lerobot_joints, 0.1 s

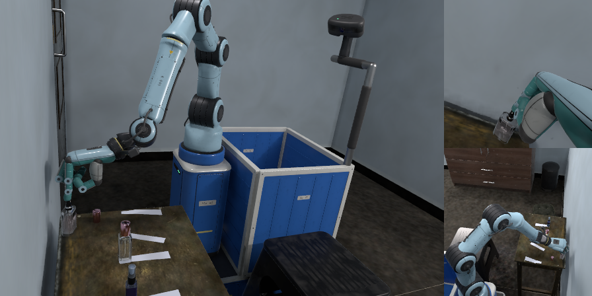R joints -49 1 50 97 -116 39 161, 771 425 111, 38 22 -90, 92 -9 37, 0, tips 25 52 95, 21 56 148, 7 52 88, -12 48 79, -26 46 71. Camera 742 1327 590, -38 -86 -34, -92 36 12
{"j1.pos": -49.0, "j2.pos": 0.7, "j3.pos": 49.6, "j4.pos": 96.6, "j5.pos": -116.1, "j6.pos": 39.5, "j7.pos": 161.2, "grip.pos": 0, "thumb_x.pos": 25.1, "thumb_y.pos": 52.3, "thumb_z.pos": 95.5, "index_x.pos": 20.6, "index_y.pos": 56.3, "index_z.pos": 147.9, "middle_x.pos": 6.9, "middle_y.pos": 51.8, "middle_z.pos": 88.4, "ring_x.pos": -11.9, "ring_y.pos": 47.7, "ring_z.pos": 78.7, "little_x.pos": -26.4, "little_y.pos": 46.0, "little_z.pos": 71.0}

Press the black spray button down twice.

{"j1.pos": -48.9, "j2.pos": 1.3, "j3.pos": 50.0, "j4.pos": 96.4, "j5.pos": -116.3, "j6.pos": 39.4, "j7.pos": 161.4, "grip.pos": 0, "thumb_x.pos": 25.3, "thumb_y.pos": 53.0, "thumb_z.pos": 96.0, "index_x.pos": 20.3, "index_y.pos": 56.9, "index_z.pos": 148.0, "middle_x.pos": 6.9, "middle_y.pos": 51.7, "middle_z.pos": 89.0, "ring_x.pos": -11.9, "ring_y.pos": 47.7, "ring_z.pos": 79.2, "little_x.pos": -26.4, "little_y.pos": 45.7, "little_z.pos": 71.6}
